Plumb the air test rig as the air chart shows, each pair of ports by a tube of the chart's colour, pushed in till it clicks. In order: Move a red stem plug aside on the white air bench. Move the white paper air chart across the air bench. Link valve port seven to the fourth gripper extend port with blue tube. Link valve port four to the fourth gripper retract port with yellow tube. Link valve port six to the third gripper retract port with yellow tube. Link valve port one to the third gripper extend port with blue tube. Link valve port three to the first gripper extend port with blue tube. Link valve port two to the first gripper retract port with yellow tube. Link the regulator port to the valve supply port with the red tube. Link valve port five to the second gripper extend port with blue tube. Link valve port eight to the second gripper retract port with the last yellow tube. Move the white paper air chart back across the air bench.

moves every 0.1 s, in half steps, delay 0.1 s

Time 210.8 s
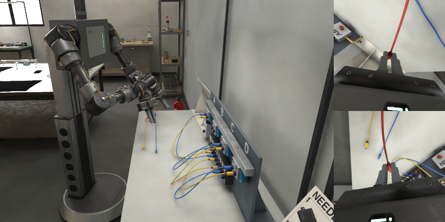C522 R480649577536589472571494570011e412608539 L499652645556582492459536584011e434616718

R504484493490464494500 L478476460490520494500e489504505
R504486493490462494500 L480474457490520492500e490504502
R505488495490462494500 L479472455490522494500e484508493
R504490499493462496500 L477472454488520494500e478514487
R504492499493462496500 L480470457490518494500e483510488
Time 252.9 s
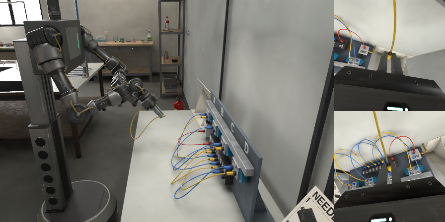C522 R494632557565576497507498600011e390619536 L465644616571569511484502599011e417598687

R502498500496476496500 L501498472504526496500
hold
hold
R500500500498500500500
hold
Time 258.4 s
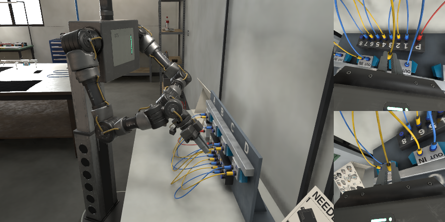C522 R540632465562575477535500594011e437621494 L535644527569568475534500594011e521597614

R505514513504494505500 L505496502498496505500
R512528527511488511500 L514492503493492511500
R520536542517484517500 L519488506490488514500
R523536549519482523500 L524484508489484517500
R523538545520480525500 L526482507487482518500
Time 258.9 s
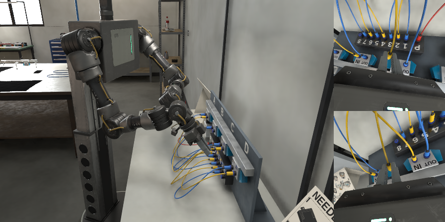C522 R543638472556582491525494597011e447619506 L538642528564573476527508596011e516602618

R519542533519478523500 L526482505488482519500
R513554523520474518500 L523482504486482518500
R509566514520474514500 L521486505487482518500
R505580507521476509500 L517492506487482516500
R501590504519478506500 L515500505489482515500
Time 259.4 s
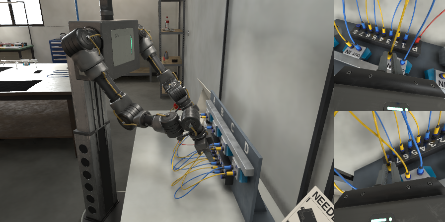C522 R547653477542589516507480598011e460612509 L544638529555580477509522597011e506610618

R499590503515482501500 L510510503490484512500
R501578502512488498500 L504514500491488510500
R503556501 L504516500494492507500
R503536503 L506514498495494504500
R503518503499500498500 L506510498
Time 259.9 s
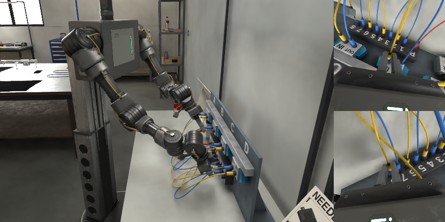C522 R548670478541587528497471596011e461610501 L546641530551583477498529596011e501613616

R501508502
R500502500
hold
R500500500
hold
hold
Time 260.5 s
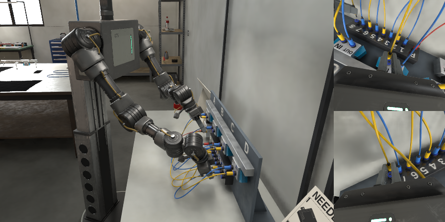C522 R548672478541587528497471596011e461610501 L546642529551583476497529596011e501613616

hold
R506500493501498502500 L507502508
R513502489501498504500 L512502515498498501500
R517500489 L516502513
R519500495 L517502506
R520500501 L520500501
R522498500 L522498500
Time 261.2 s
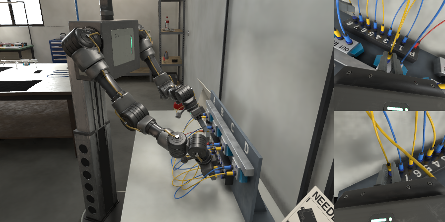C522 R551672477539587529497470595011e465606496 L550643531551583476496530595011e500613617

R522500500 L522498500
R526500501 L527500503
R529500502 L529500502
R530500501 L530500501
L529502502
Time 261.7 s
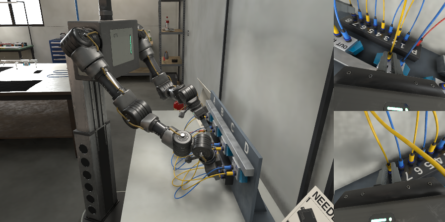C522 R555672477538588529497470595011e469602492 L553642531550583476497530595011e499613615

R522500500
hold
hold
R509500501 L510500503
R498500501 L498500501
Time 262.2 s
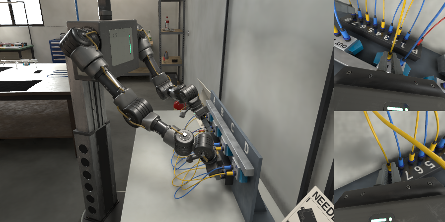C522 R555672477538588529497470595011e469602492 L553642531550583476497529596011e499614615

R496500501 L496500501
R496500501 L496500501
hold
R498500501
L496500501
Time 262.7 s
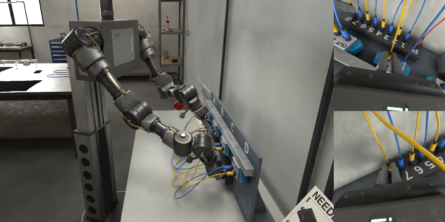C522 R555672477539587528497471595011e468604494 L553642531551582476496530595011e500613617

R496500500500500500514 L496500501503500501515
R496500500500500500512 L496500501503500501512
hold
L496500501500500500500
R500498500
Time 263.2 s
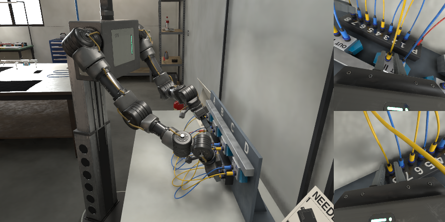C522 R554672477540587529497470595023e467604494 L553642531551583477496529596023e500613616

R503500501
hold
R501500502 L501500502
hold
hold
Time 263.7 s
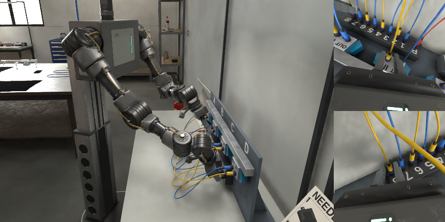C522 R555672477540587528497470595023e467604494 L553642531551583477497529596023e500613616

hold
R487492499 L493482505
R471486498 L486466509
R462486501 L481462505502504495500
R468482506 L477470496505508490500
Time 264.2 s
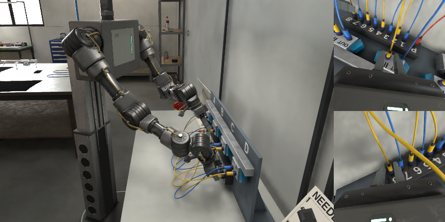C522 R551670476540587528497471595023e464608498 L551638533551583476497529596023e501613617

R478458504496504501500 L468476478509512484500
R486428497491508504500 L460480462510514481500
R493406494485514499500 L453482454511516479500
R497398493480520493500 L451482454511516479500
R499398485480524486500 L452482458512516481500
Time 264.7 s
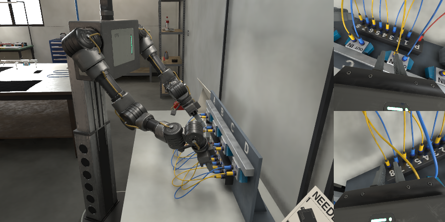C522 R547655476541589519503478597023e461611508 L542633525561576477511521597023e513604614

R498404477480524480500 L458486462510516481500
R501416463480524475500 L465492468512516481500
R504428454481522473500 L470496471512516481500
R507436440483520472500 L476498477511516483500
R509440426482520470500 L480502482509514484500
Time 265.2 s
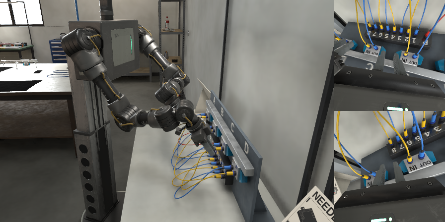C522 R547634468558581494521492598023e453616507 L533630517570567475527508596023e519594604

R512444419482518470500 L487504488508512486500
R511446417483516472500 L491504493507508489500
R509450428486514475500
R506458448489510483500
R503476473492506490500 L500500500
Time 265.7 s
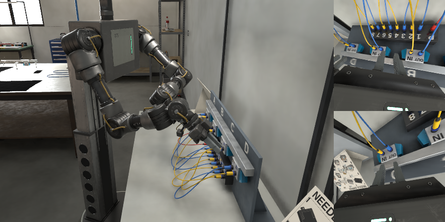C522 R549621449573564475533499594023e447617495 L530631515574561473534500594023e520591601

hold
R500498500 L500500500500502500500
hold
hold
hold
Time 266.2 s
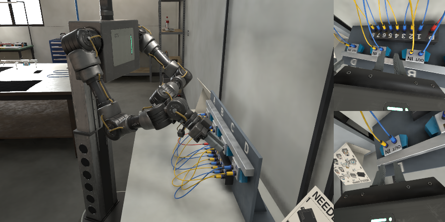C522 R549618447574561472535500594023e446617493 L530631515574562472535500594023e521591601

L499496498502504499500
L499492492505510496500
L499488485510520492500
L499484479515528488500
L497480475519536482500
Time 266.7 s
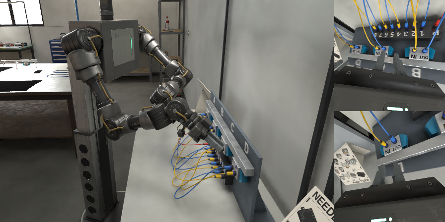C522 R549619447574561472535500594023e446617493 L530629512573560467546493589023e522589601

L495474470524544478500
L494472466529552474500
L490470463534560470500
L487470464538566464500e527460498
L480470465540570459500e527456498
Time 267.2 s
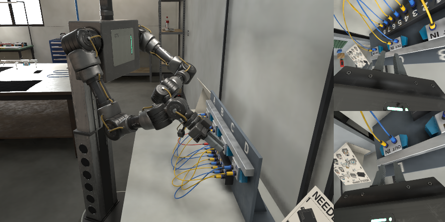C522 R549619447574561472535500594023e446617493 L528622504567554449574459553023e527581599

L475472469544574453500e527454498
L472474472549578448500e529448498
L469478480551584442500e529442498
L467484487553586437500e530438499
L467492497556590434500e527434498
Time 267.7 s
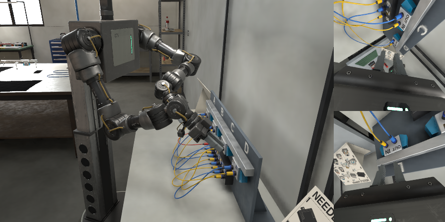C522 R549619447574561472535500594023e446617493 L521617497549552430555419479023e534568599

L467496508557592429500e525432499
L469502520557592429500e524432502
L474508533557594429500e523428504
L481512546559596429500e517422500
L488516558557596429500e516422503
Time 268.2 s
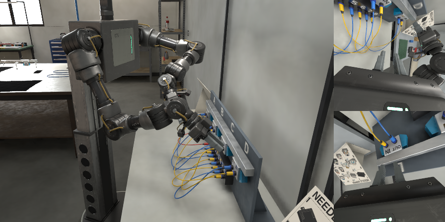C522 R549619447574561472535500594023e446617493 L514618503526565428465437430023e540550599

L496516570558596431500e511422502
L504516580558596438500e513422506
L514512589557594442500e508420505
L521508595556590449500e505424507
L527502599555588454500e501426508
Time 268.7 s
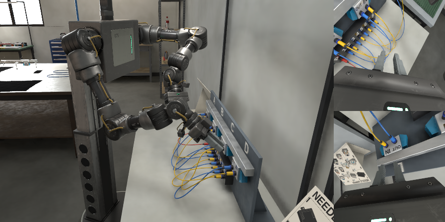C522 R549619447574561472535500594023e446617493 L516621523515585449403501474023e542531600

L530498602555584460500e498430505
L532492603554578467500e496434506
L534486601551572472500
L535480598549568477500
L533476594547562482500
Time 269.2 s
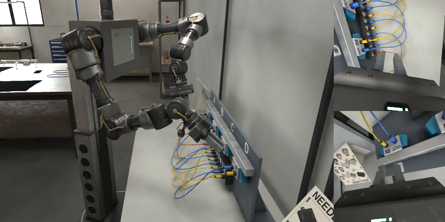C522 R549619447574561473535500594023e446617493 L524619548517596480414524545023e541515602

L531474587544554488500
L527474577540546492500
L526472569534540494500
L521474561530534495500
L515478552527526498500
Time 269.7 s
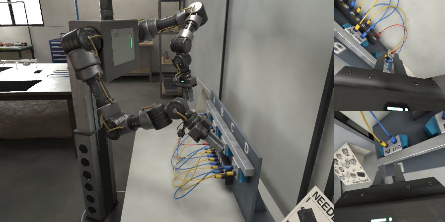C522 R549619447574561472535500594023e446617493 L531612568521598504441510580023e539504604

L512482538521520499500
L511484528515514499500
L506490517508510499500e500496506
L501496508504504500500
L499500503
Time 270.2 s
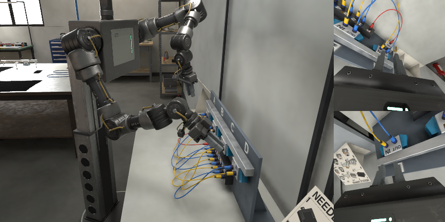C522 R549619447574561472535500594023e446617493 L533609574523597512451500587023e538501605

hold
hold
hold
L500500500 B494500503
B481500510
B465500516
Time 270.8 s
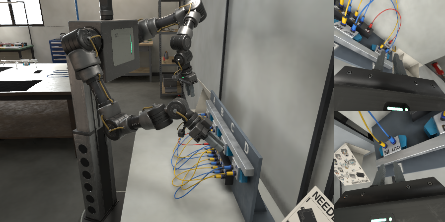C522 R550620450574562474533500594023e444617495 L531609577522597514449499586023e534501609

B453499519
B445499523
R487492506 B442499525
L496498501 B445499525
B454500523
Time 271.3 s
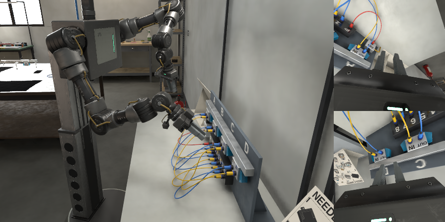C522 R532618473577561481524500597023e425617507 L501608597521597515441501581023e504501628

B468500515
R511508493 L511506495 B482500509
hold
hold
R504504499
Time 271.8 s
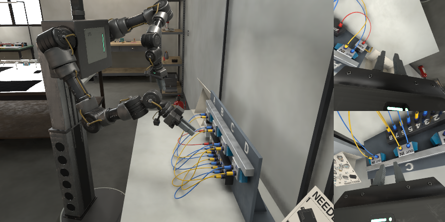C522 R527619478577561483522500598023e419617510 L494609602521597516439500580023e495501633

hold
hold
hold
hold
L502500498
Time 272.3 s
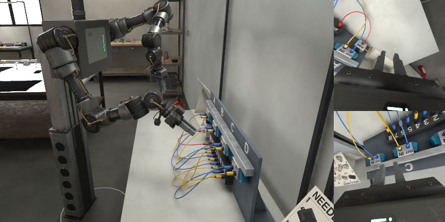C522 R528618480577561483521500598023e419617510 L493609603521597516439500579023e495501634

hold
hold
R496498499 L501500506500498500521
R482500492500502500500 L522502526495492497500
R465502481500506500500 L547506547490482492500
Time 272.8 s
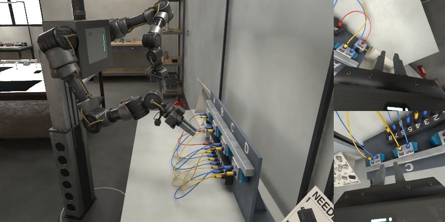C522 R527619479577561483521500598023e418617510 L495609604521597515437501578026e495501636

R449504472500510502500 L568508569485474489500e517522607
R439502466500514502500 L580510583485470487500e515536626
R432504462501518504500 L583510588483468487500
R427504459501520504500 L585510590482468485500e496540632
R427504457500520502500 L584508586482468485500e488544630
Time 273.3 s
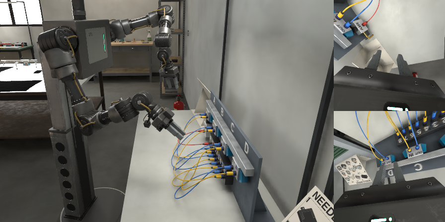C522 R512620470573563474533500594023e409621510 L514611623527596508421517559044e497508666

R427506455500522502500 L584510586482466485500
R427508457500522502500 L586510585482466485500
R427506457500522502500 L587510587484466485500
R427508457500522502500 L587508587484466485500
R427508457500520500500 L587506587484466483500e468540579
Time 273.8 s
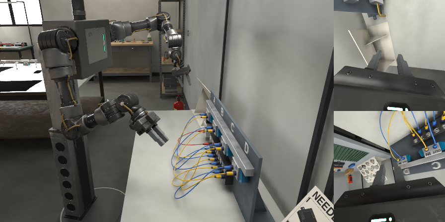C522 R494621460566564461550500586023e393624502 L536614645537593504411534530044e492517690

R427508457500516500500 L585504588484468483500e468540570
R429506458500514500500 L583504590484468485500
R437504465500510500500 L581504589485470487500
R446504467500508500500 L577506581487472487500
R453506471500506500500 L568510565489476488500
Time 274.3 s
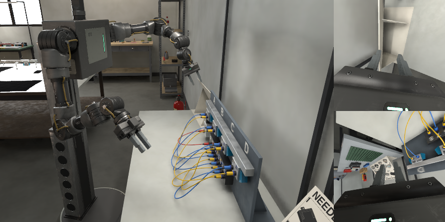C522 R477623450562564455559499581023e388626512 L556615667546589504411546501044e485526703

R464504477 L551514546492482492500
R479502486 L527508521
L511502504497496497500
hold
hold
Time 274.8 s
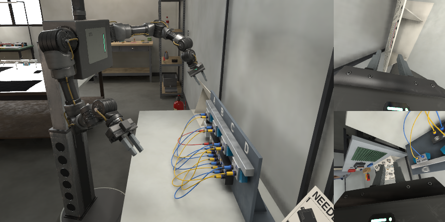C522 R473623447561564454560500580023e394626522 L563617673550587505414550491044e485528704

hold
L500500500
L502504500
L510518500502502500500
L520534500
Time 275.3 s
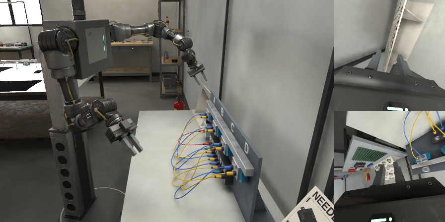C522 R472623447561564454560500580023e394626521 L563618673550587505414550492044e486529703

L527546500
L529550502
L525544503
L519534504
L513520501
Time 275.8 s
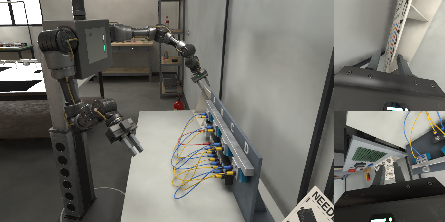C522 R473623447561564454560500580023e394626521 L570629673550587505414550492044e489536697

L506512501
hold
L500502500
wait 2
L500500500500500500460
L500500500500500500460
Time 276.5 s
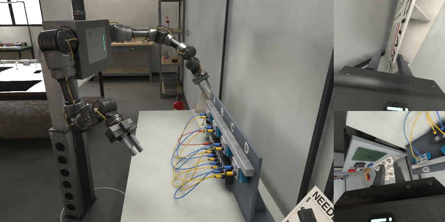C522 R473623447561564454560500580023e394626522 L571631673550587505414550492044e490538696

L500500498500500500460
L500500498500500500469
hold
L500498500
hold
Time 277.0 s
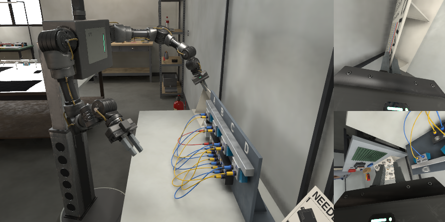C522 R473623447561564454560500580023e394626522 L571631673550587505414550492003e490538696

hold
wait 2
L500496500
L500494500
hold
hold
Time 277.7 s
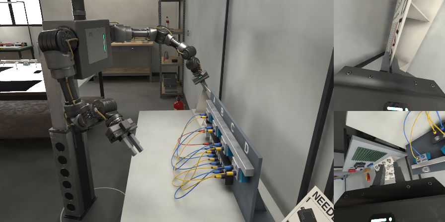C522 R473623447561564454560500580023e394626522 L571631673549587505414550492003e490538696

hold
L487486499
L475472499500498498500
L455458500498492498500
L435454502498486498500
